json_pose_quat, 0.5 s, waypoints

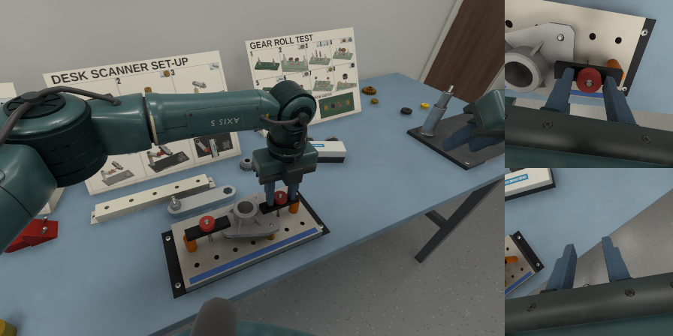R 400 -406 235, 49 -7 -87, -14 -99 0, 34. L 445 -112 93, 0 -1 -100, 20 -98 1, 38. Base. Camera 112 -10 483, 73 -9 -67, -12 -99 0
{"right": {"position": [0.400, -0.406, 0.235], "rotation": [0.018, 0.964, -0.068, 0.257], "gripper": 0.034}, "left": {"position": [0.445, -0.112, 0.093], "rotation": [0.003, 0.995, 0.103, 0.001], "gripper": 0.038}, "base": [0.000, 0.000, 0.000]}

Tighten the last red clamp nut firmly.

{"left": {"position": [0.445, -0.111, 0.092], "rotation": [-0.001, 0.895, 0.446, 0.004]}}
